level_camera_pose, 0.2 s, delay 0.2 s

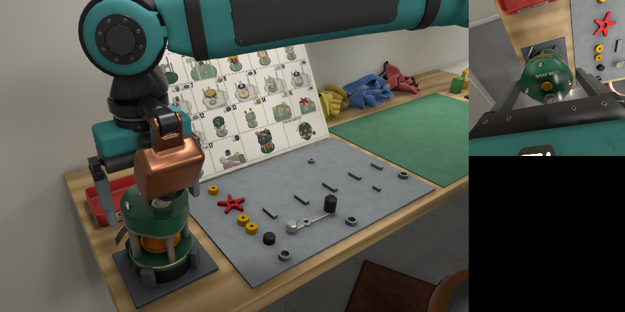R -115 294 400, 0 100 0, 85 0 52, 108. Camera 409, -1 49 87, 100 2 0
R471574350500600500585500552108

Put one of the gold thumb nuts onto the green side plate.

R472558350500600500585500552102
